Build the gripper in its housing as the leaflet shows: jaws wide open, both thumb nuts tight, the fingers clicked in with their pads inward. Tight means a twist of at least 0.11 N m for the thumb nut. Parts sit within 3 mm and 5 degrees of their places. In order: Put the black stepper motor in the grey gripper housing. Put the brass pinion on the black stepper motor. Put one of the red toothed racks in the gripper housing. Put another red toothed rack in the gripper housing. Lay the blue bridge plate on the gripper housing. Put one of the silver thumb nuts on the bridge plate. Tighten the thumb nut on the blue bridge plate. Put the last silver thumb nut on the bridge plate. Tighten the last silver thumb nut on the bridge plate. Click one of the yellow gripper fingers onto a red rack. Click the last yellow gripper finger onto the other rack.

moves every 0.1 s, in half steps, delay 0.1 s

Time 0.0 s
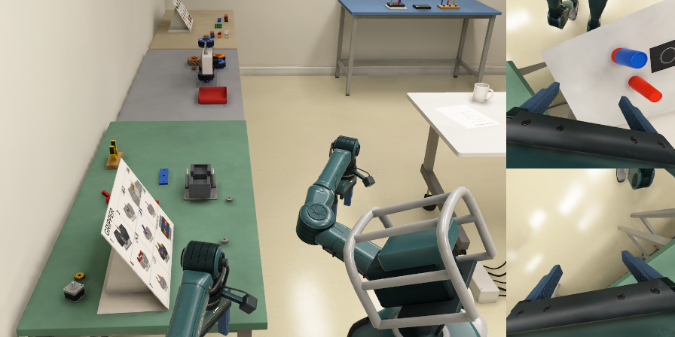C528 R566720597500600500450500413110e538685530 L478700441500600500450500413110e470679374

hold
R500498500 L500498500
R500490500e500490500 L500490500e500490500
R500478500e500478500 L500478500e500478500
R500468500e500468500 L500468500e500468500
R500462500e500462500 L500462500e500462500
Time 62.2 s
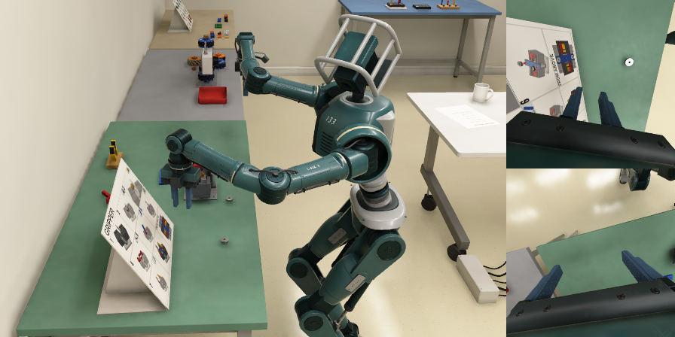C528 R489699808500600500506500400110e505664737 L449722606500600500597500477031e514686580

B509462574
B509463573
B509464571
B509464570
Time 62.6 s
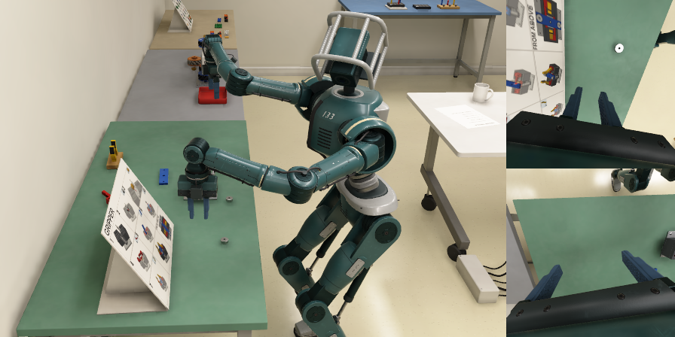C528 R456699797500600500528500404110e488664732 L463722591500600500600500500031e533686581

B509465568
B508467566
B507468563
B507469561
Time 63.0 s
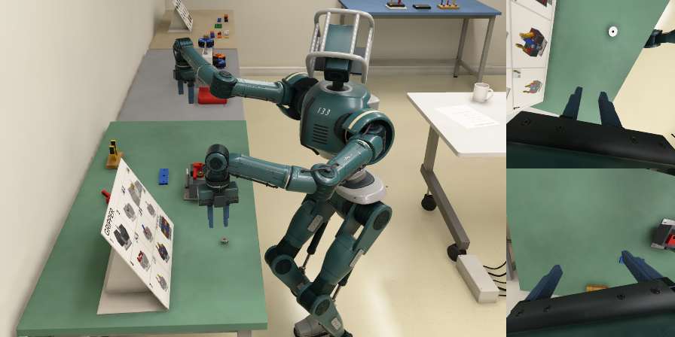C528 R429699781500600500547500412110e473664723 L478722581500600500598500520031e549686585

B507470558
B507472555
B506474552
B505476548
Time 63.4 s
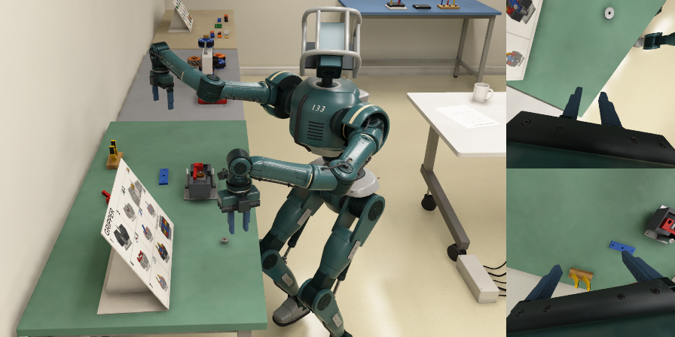C528 R410699764500600500562500421110e463664714 L493722575500600500593500537031e562686592

B505477545
B505478541
B504480538
B503483534
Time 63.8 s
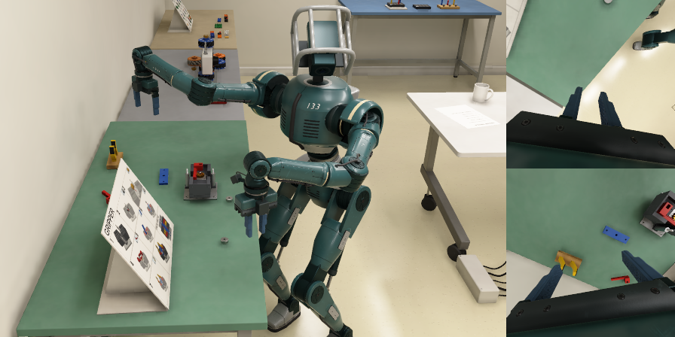C528 R397699748500600500572500430110e456664705 L504722572500600500587500549031e571686598

B503485530
B503487525
B502489521
B502491517
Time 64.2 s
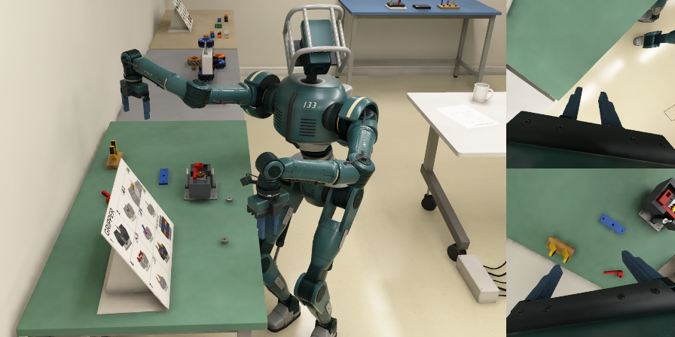C528 R389699737500600500577500437110e452664699 L512722571500600500582500557031e576686603

B501493513
B501495509
B501498505
hold
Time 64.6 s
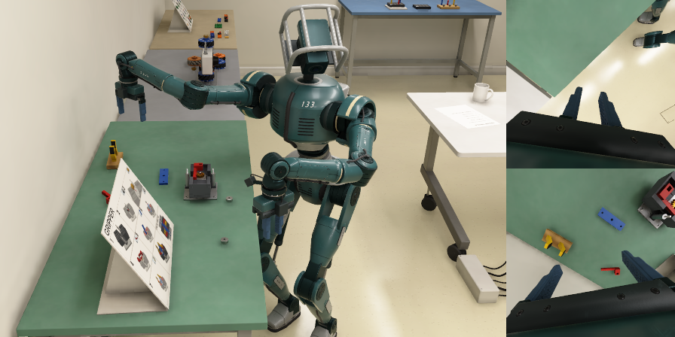C528 R387699732500600500580500440110e450664696 L515722571500600500580500559031e579686606

hold
hold
hold
hold
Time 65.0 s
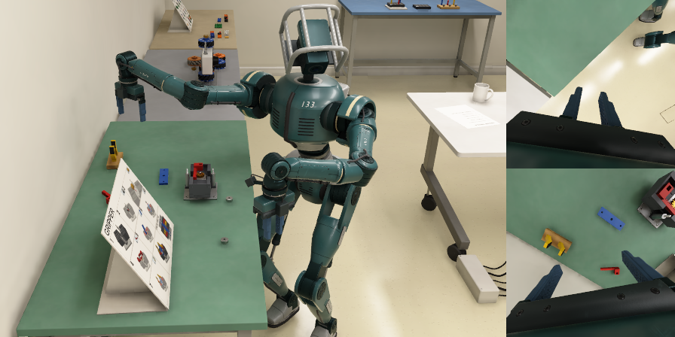C528 R387699732500600500580500440110e450663696 L516722571500600500580500560031e579686606

E499500
E486499
E461499
E430499
E399499
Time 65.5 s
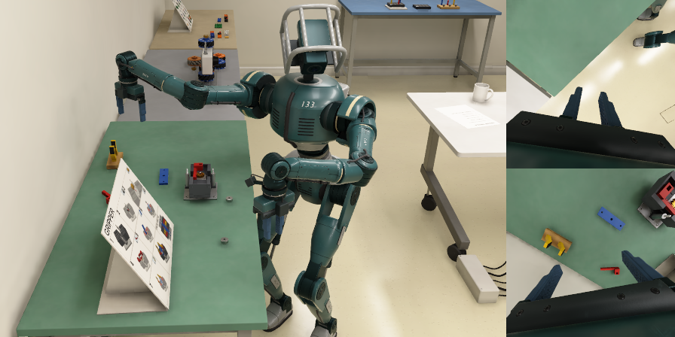C528 R387699732500600500580500440110e450663696 L516722571500600500580500560031e579686606

E372499
E354498
E346498
E347498
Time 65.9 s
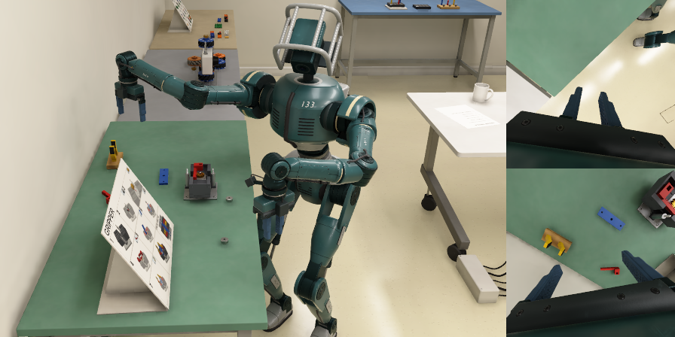C528 R387699732500600500580500440110e450663696 L515722571500600500580500560031e579686606

E357498
E376498
E404499
E438499
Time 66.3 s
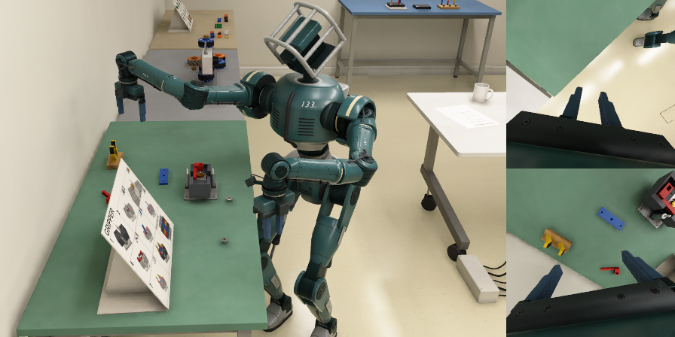C528 R387699732500600500580500440110e450663696 L516722571500600500580500560031e579686606

hold
hold
hold
hold
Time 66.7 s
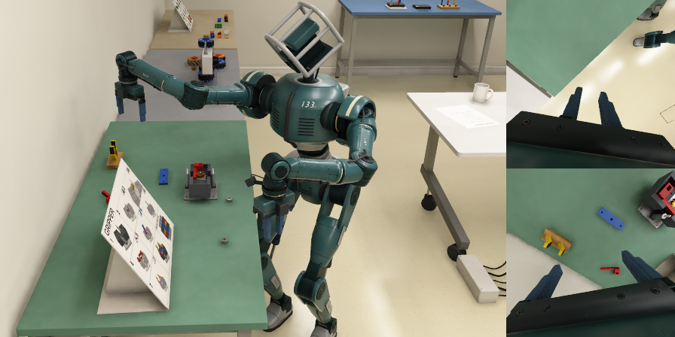C528 R387699732500600500580500440110e450663696 L516722571500600500580500560031e579686606

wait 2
R499502497500498500460 L504500500500500500540
R497512484500484500460e508494495 L527498497500500500540e532492495
R495524468500468500460e514488490 L553498494500500500540e556490493
R490534458500444500460e515498488 L576496490500500500540
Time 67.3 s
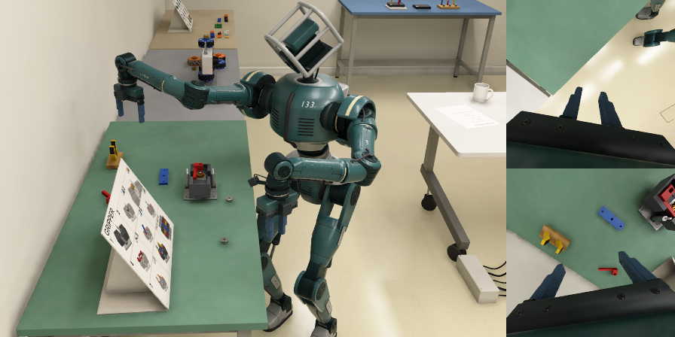C528 R386701729500600500585500447094e451663695 L519721570500600500580500559031e581686605

R488542453500424500460 L581498487500500500540
R487548448500416500461 L564498489500500500540
R487550448500414500500 L541498494502500501540
R484550450500412500500 L520500499503500499540
